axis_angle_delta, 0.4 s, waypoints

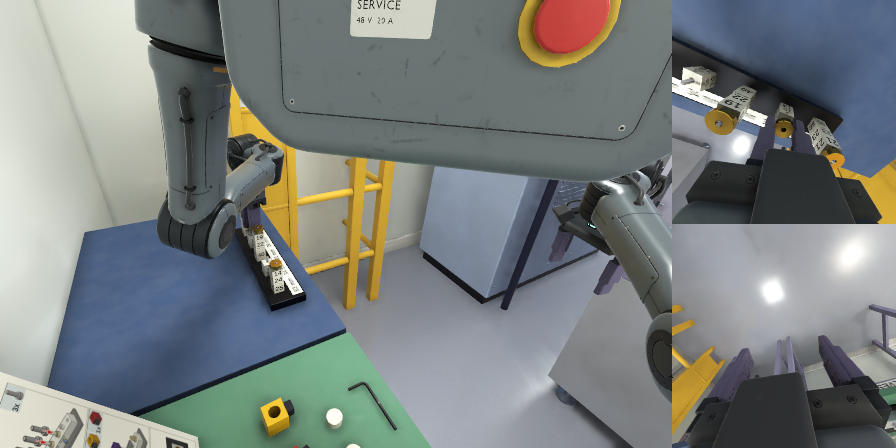R 300 -341 149, 0 0 -100, -87 -50 0, 94. L 364 411 87, 0 0 -100, 54 84 0, 26. Base. Camera -324 13 538, 84 20 -50, 25 -97 3

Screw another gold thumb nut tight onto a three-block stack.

left position: 0.0 0.0 -0.6; gripper: 0.0
base: 0.0 0.0 0.0
